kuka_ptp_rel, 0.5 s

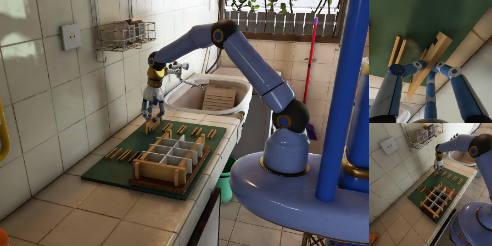R joints 18 41 1 78 3 52 -20, 623 -170 60, 17 0 -99, 99 0 17, 4, tips 0 -18 146, 5 4 145, -4 4 146. Torso joints 523. Base. Camera 46 1035 592, 31 -87 -38, -94 -33 0

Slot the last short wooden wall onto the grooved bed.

PTP_REL {A1 -2.92, A2 -5.80, A3 -3.28, A4 -4.22, A5 0.54, A6 10.80, A7 12.15}
GRIP(28.7)
SET_index({index_x 0.3, index_y 0.5, index_z 1.0})
SET_middle({middle_x 0.6, middle_y -0.4, middle_z 1.4})
